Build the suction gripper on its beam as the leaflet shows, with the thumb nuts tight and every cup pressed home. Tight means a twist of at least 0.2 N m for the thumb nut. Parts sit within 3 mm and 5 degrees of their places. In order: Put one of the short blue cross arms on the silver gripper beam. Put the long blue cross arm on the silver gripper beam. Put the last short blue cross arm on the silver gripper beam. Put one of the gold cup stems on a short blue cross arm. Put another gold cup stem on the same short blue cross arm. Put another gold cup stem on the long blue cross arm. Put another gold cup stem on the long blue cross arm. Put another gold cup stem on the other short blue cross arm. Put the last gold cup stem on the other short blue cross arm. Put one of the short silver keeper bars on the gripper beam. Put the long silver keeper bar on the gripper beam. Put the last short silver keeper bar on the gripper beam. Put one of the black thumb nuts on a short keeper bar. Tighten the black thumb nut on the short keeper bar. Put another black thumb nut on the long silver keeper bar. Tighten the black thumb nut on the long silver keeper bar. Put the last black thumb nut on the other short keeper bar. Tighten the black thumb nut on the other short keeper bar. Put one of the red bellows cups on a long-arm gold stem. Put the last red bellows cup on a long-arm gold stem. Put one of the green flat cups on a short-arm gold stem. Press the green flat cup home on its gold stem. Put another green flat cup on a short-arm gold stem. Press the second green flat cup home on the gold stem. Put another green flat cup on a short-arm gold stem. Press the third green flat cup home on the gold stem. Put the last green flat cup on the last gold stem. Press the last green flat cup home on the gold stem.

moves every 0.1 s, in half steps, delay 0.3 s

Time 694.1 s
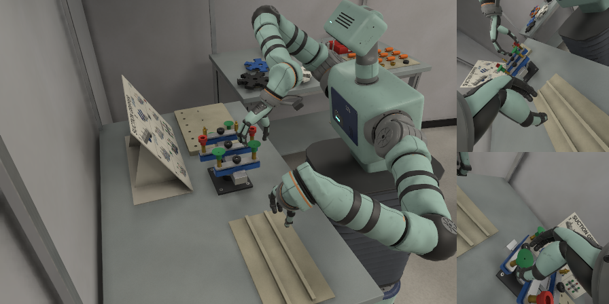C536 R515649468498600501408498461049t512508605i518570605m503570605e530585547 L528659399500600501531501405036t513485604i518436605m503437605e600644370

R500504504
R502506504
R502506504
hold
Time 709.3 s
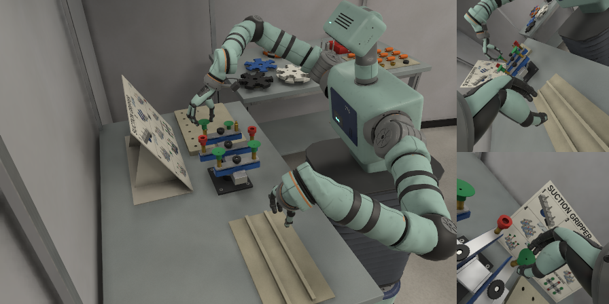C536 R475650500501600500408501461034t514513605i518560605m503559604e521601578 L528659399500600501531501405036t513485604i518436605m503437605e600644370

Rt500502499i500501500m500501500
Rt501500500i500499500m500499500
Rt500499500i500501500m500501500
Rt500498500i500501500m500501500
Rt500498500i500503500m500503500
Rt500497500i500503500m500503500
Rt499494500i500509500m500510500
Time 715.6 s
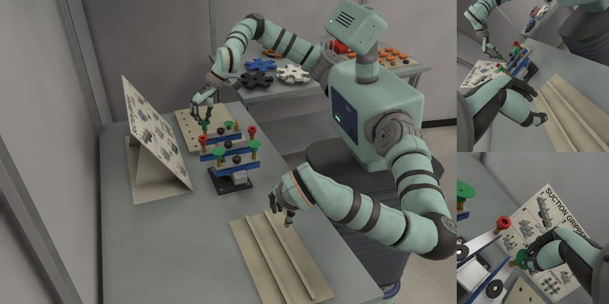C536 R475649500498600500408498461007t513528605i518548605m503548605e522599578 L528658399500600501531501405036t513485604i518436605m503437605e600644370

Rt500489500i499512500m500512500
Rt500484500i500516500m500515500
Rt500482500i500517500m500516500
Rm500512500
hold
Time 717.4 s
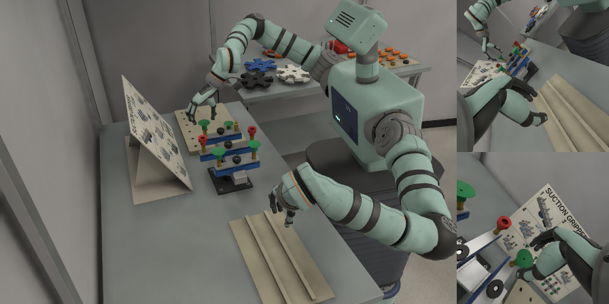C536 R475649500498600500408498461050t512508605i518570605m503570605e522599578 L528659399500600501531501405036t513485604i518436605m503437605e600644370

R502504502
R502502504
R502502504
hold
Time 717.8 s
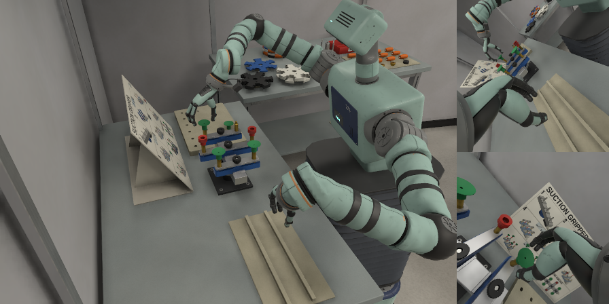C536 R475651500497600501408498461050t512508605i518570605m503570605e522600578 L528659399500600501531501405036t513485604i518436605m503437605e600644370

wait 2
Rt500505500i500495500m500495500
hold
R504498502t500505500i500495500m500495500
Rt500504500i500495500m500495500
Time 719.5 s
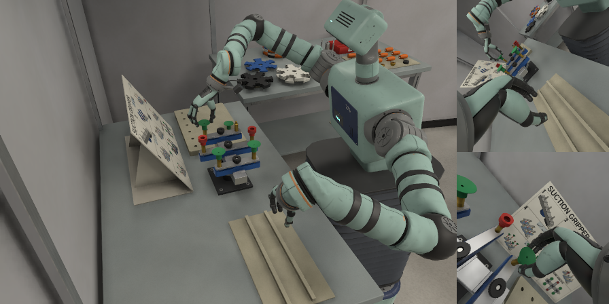C536 R475651500498600500408498461035t512515605i518563606m504563605e522600579 L528659399500600501531501405036t513485604i518436605m503437605e600644370

hold
R502496502
R502494502
R502492502
R502492504
R502492504
R502492502t501505500
Ri499496500
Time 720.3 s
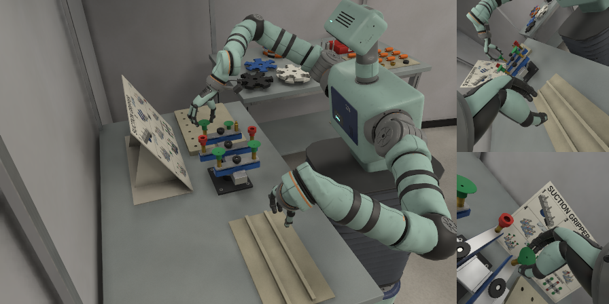C536 R475651500498600501408498461035t512515604i518563605m504562605e522600579 L528659399500600501531501405036t513485604i518436605m503437605e600644370

hold
Rm500498500
hold
Rt501503500m500499500
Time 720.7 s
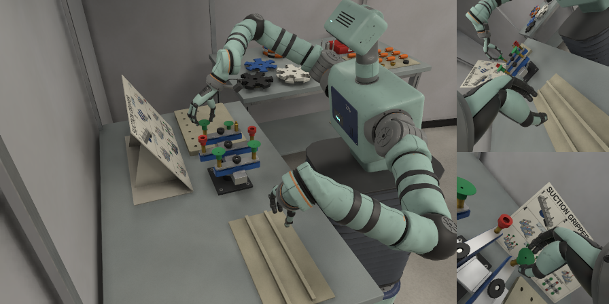C536 R475650500498600500408498461033t513516605i518562605m504562605e522600579 L528658399500600501531501405036t513485604i518436605m503437605e600644370

Rt500502500i500498500
R502498504
R502492504t500501500i500499500
R502484502t500499500i500501500m500501500
R504472506m500502500
R506464514t500495500i500506500m500506500
R515470536500498500500t500491500i500509500m500510500
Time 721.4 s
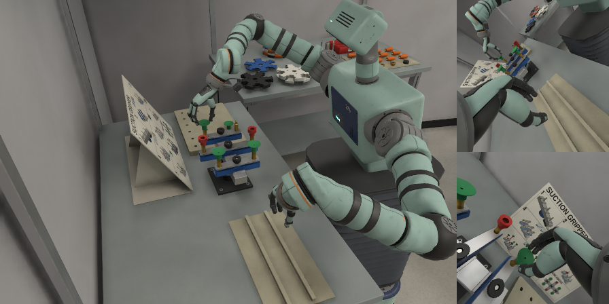C536 R475649500498600500408498461033t513516605i517562606m504561605e522599579 L528659399500600501531501405036t513485604i518436605m503437605e600644370

R524484557500494500500
R528494577500494500500
R530500591500494500500t500498500
R535504595500492500500
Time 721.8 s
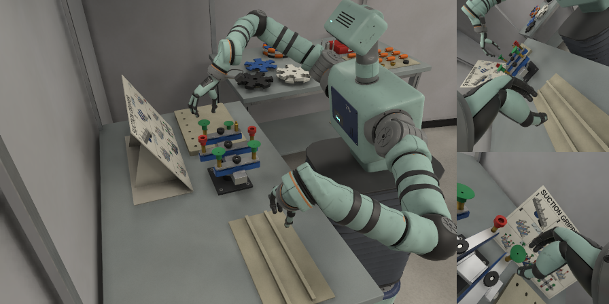C536 R477644505497600500408498460046t513510605i518569606m503569605e525597582 L528659399500600502531502405036t513485604i518436605m503437605e600644370

R535506597502492498500
R535508597502492498500
R534508593500492498500
R532512591500492498500
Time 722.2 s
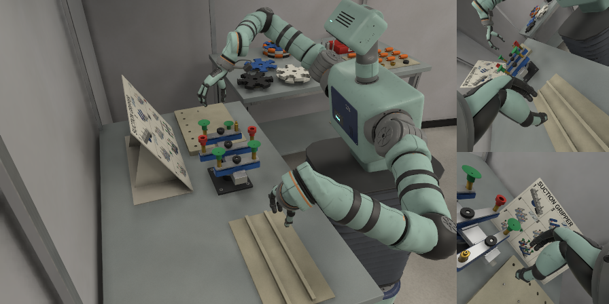C536 R485645527497600500411497454052t512507605i518571606m503572605e536601605 L528658399500600502531501405036t513485604i518436605m503437605e600644370

R528518587502492500500
R524534575
R520550560502496498500
R511558538
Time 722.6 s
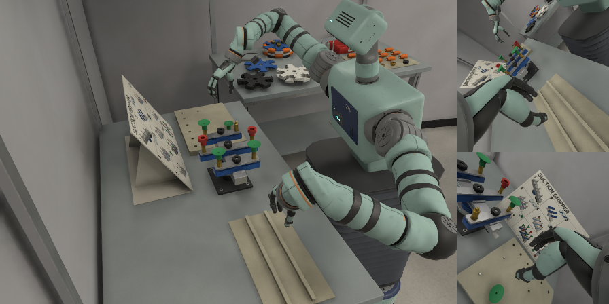C536 R491648547496600500414497449052t512507605i518571606m503572605e552607621 L528658399500600502531501405036t513485604i518436605m503437605e600644370

R506562518
R504562506
R502562502
R500556502
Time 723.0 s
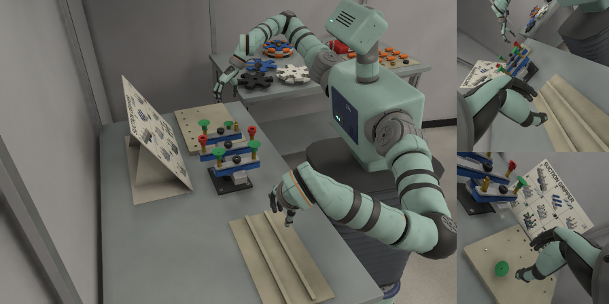C536 R494661555497600500415498447052t512507605i518571606m503572605e559611626 L528658400500600501532501405036t513485604i518436605m503437605e600644370

R500548502
R502536500
R504526498
R504522500
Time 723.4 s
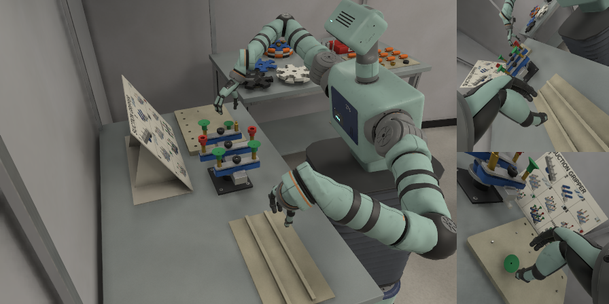C536 R493674556497600501415498447052t512507605i518571606m503572605e556613626 L528658400500600501531501405036t513485604i518436605m503437605e600644370

R504522500
R502520500
R502518500
R502516500e492498494
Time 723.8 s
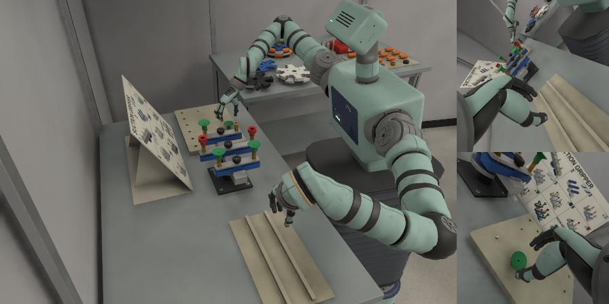C536 R494680555497600501415498447052t512507605i518571606m503572605e555615625 L528658399500600501531501405036t513485604i518436605m503437605e600644370

R502512502
R502504502
hold
hold
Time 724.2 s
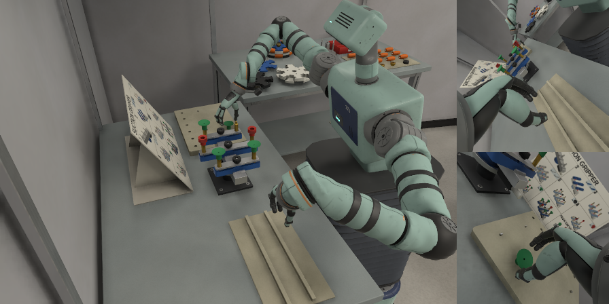C536 R494684555497600501415498447052t512507605i518571606m503572605e554615625 L528659400500600501531501405036t513485604i518436605m503437605e600644370

hold
hold
hold
hold
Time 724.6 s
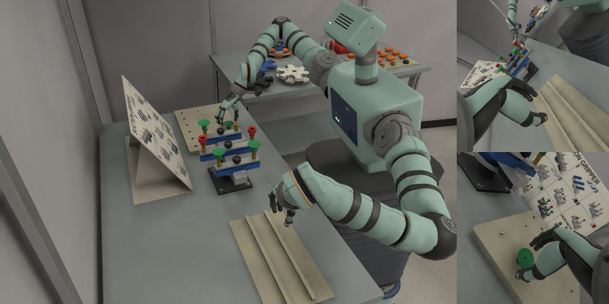C536 R494684556497600501415498448052t512507605i518571606m503572605e554615625 L528658400500600501531501405036t513485604i518436605m503437605e600644370

hold
R502496498
hold
R502498500
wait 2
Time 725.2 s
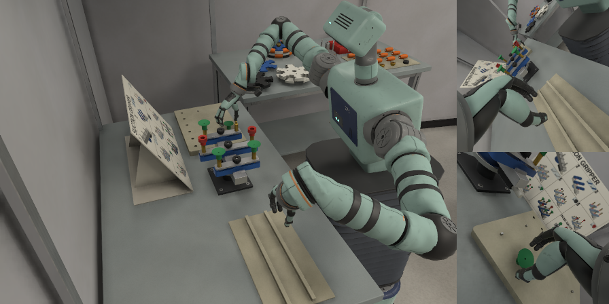C536 R494684555497600501415498448052t512507605i518571606m503572605e553615625 L528658400500600501531501405036t513485604i518436605m503437605e600644370

R502500502
R504504504
R504506504
R504506504
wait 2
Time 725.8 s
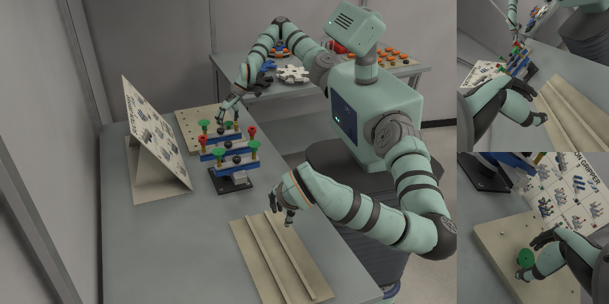C536 R494685555497600501415498447052t512507605i518571606m503572605e553615625 L528658399500600501531501405036t513485604i518436605m503437605e600644370

hold
Rt501510500i500494500m500496500
hold
Rt501508500i500494500m500496500
Rt501504500i500495500m500496500
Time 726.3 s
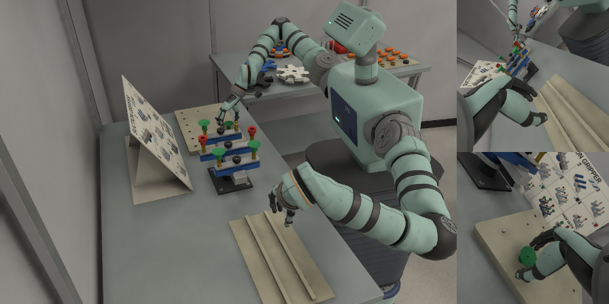C536 R494686556497600501415498448052t513507605i518571606m503572605e553615625 L528658400500600501531501405036t513485604i518436605m503437605e600644370

Ri500495500m500496500
Ri500495500m500496500
Ri500494500m500496500
Rm500497500
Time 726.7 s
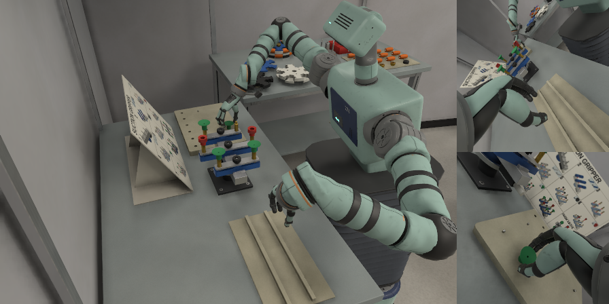C536 R494686556497600501415498448037t514516605i518564606m504566605e553615625 L528658400500600501531501405036t513485604i518436605m503437605e600644370

Rt500501500i501498500
Ri501501500
Rt499501499i501502500
hold
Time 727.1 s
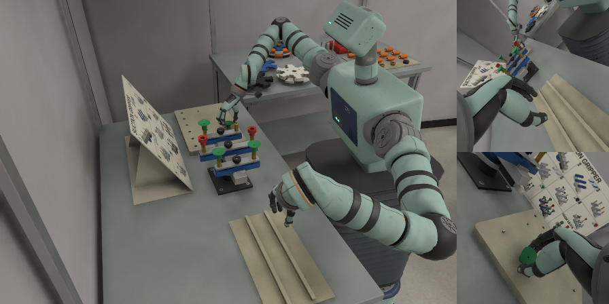C536 R494686556497600501415498448033t514515605i518560606m504562605e553615625 L528658400500600501531501405036t513485604i518436605m503437605e600644370

Rt499503499i499501499
R502494500t500505500i499500500
R502492500t500507500i499499500m500499500
R502488500t500507499
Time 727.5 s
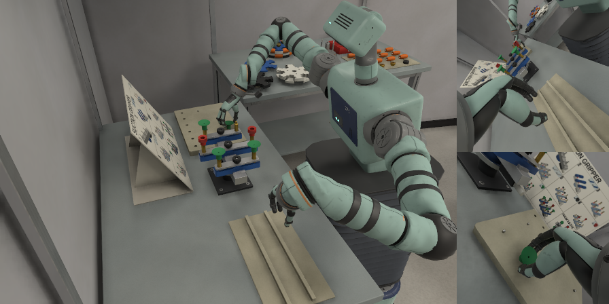C536 R494686556497600501415498448034t513516604i519562606m504562605e553615625 L528658400500600501531501405036t513485604i518436605m503437605e600644370

R500486500t500508499m500498499
R500488500t500506499
R502490502t500499500
R504492502t499495500i500501499
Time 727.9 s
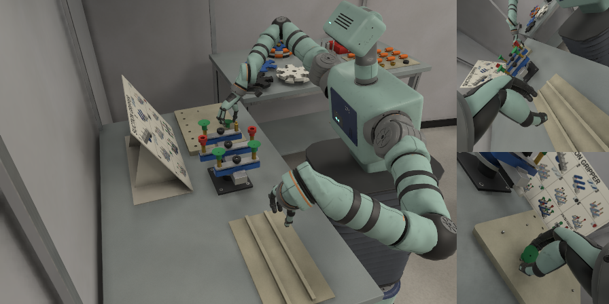C536 R494685556497600501415498448029t513520604i518562606m504561606e554615625 L528658400500600501531501405036t513485604i518436605m503437605e600644370

Rt499493500m500500501
Rt499493500i500500499
Rt500498500i500499500m500501500
Rt501501500
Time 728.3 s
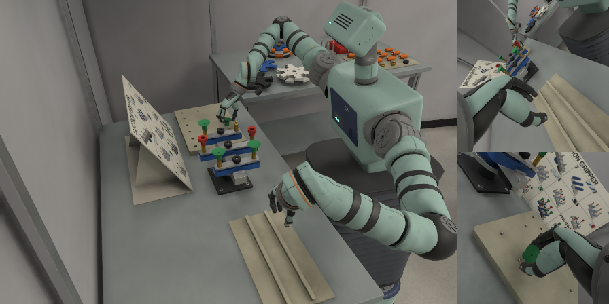C536 R494683556497600501415498447031t512518604i518562605m504560605e554615625 L528658400500600501531501405036t513485604i518436605m503437605e600644370

Rt501503500
hold
hold
hold
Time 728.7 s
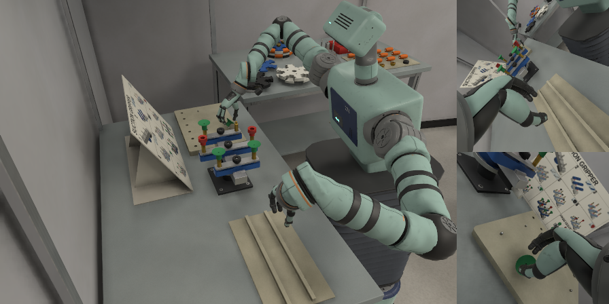C536 R494683556497600501415498448033t513516604i518562605m504561605e554615625 L528658399500600501531501405036t513485604i518436605m503437605e600644370

hold
hold
hold
hold
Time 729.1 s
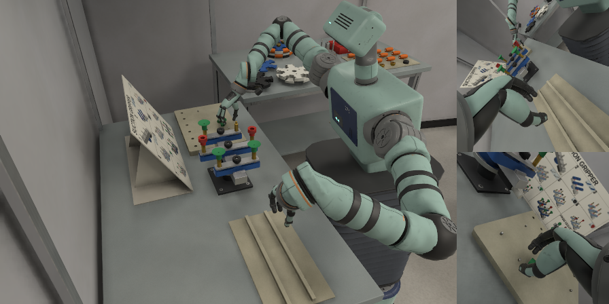C536 R494683556497600501415498448031t513517604i518561605m504561605e554615625 L528658400500600501531501405036t513485604i518436605m503437605e600644370

hold
hold
R502492500
R502486502
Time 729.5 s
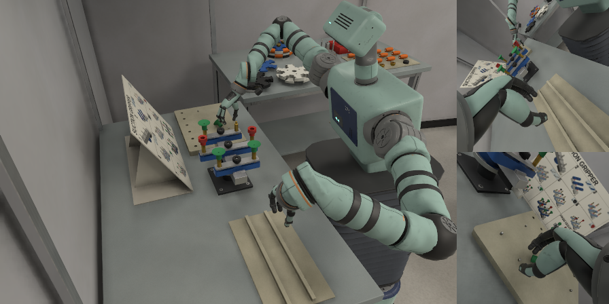C536 R494683556497600501415498448031t513517604i518561605m504561605e554615625 L528658400500600501531501405036t513485604i518436605m503437605e600644370

R502474502
R502464500
R502460500
R502458502
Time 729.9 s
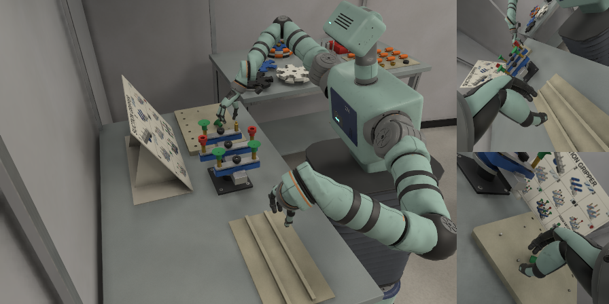C536 R494681556497600501415498448031t513517604i518561605m504561605e555614626 L528658400500600501531501405036t513485604i518436605m503437605e600644370

R500458500
R500462500
R500472502
R502482502
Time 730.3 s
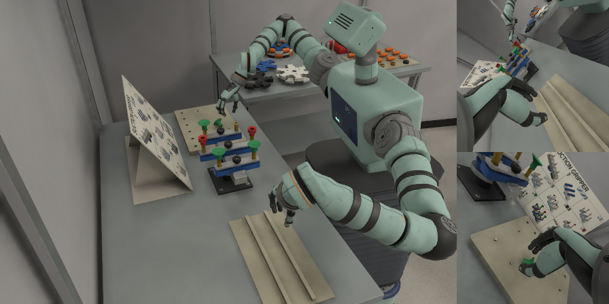C536 R494673556497600501415498448031t513517604i518561605m504561605e557613626 L528658399500600501531501405036t513485604i518436605m503437605e600644370

R502490500
hold
hold
hold
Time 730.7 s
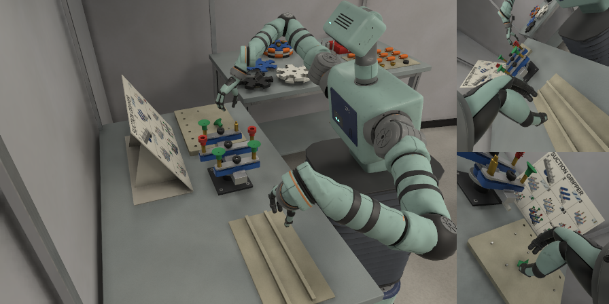C536 R494668556497600501415498448031t513517604i518561605m504561605e558612626 L528658400500600501531501405036t513485604i518436605m503437605e600644370

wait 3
Rt504498500i500501500m500504500
hold
Rm500504500
Rm500505500
hold
Rm500505500
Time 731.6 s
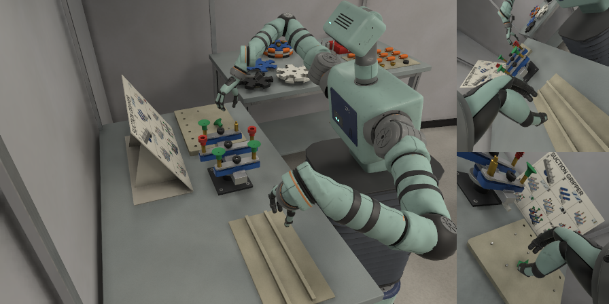C536 R494668556497600501415498448035t516516604i518562605m503565605e558612626 L528658400500600501531501405036t513485604i518436605m503437605e600644370

Rm500505500
hold
hold
hold
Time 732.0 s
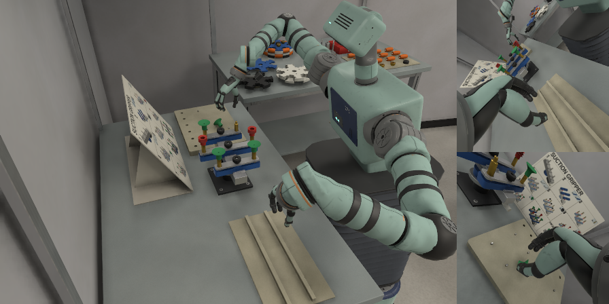C536 R494668556497600501415498448037t517516604i518562605m503569605e558612626 L528658400500600501531501405036t513485604i518436605m503437605e600644370

R500500502498500500500
R496504504498498500500
R488512508498494498500
R482518510496490496500
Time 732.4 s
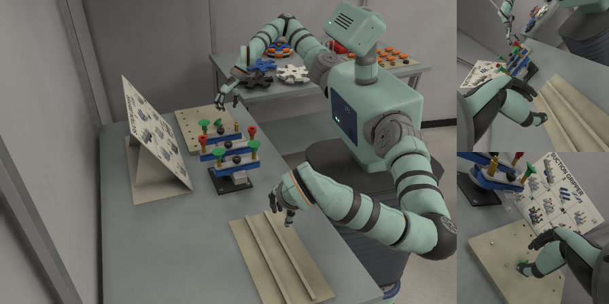C536 R494668556497600500415498447039t517516604i518562605m503573605e558612626 L528658399500600501531501405036t513485604i518436605m503437605e600644370

R478524513496486498500
R476528515494486498500
R476528515494486496500
R478528513494486496500
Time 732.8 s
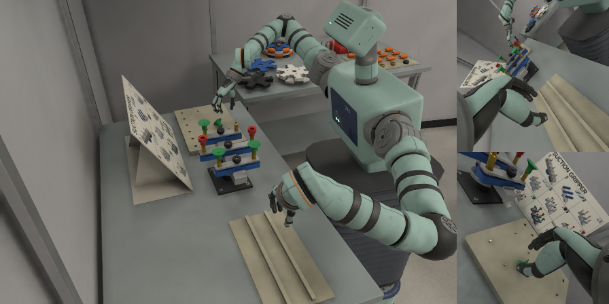C536 R490673557499600498419498441039t517516604i518562605m503573605e557613626 L528658399500600501532501405036t513485604i518436605m503437605e600644370

R484526508496490498500
R490524506498494500500
R496522506500496500500
R500520504
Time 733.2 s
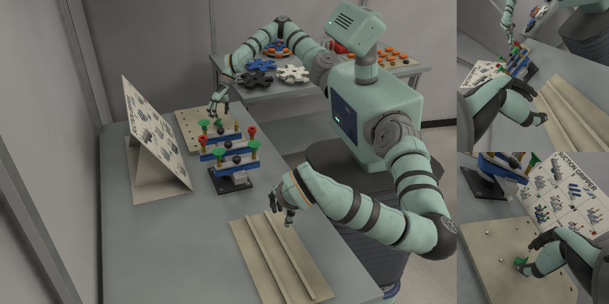C536 R485679559503600494425498434039t517516604i518562605m503573605e554615625 L528658400500600501532501405036t513485604i518436605m503437605e600644370

R502518502
R502516500
R502514500
R500510500
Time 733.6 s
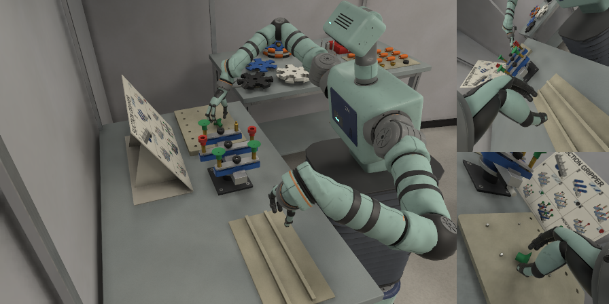C536 R484685560503600493426498433039t517516604i518562605m503573605e552616624 L528658400500600501531501405036t513485604i518436605m503437605e600644370

hold
R502498502
hold
hold
